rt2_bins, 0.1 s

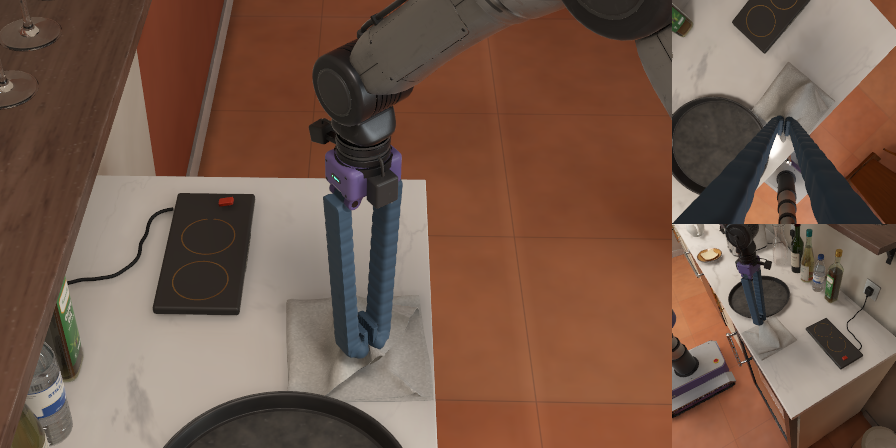R 517 -532 1001, 0 0 -100, -81 -58 0, 2. Camera 508 482 2085, 3 -75 -66, -100 -3 -1

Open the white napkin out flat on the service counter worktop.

0 135 128 135 127 127 114 248
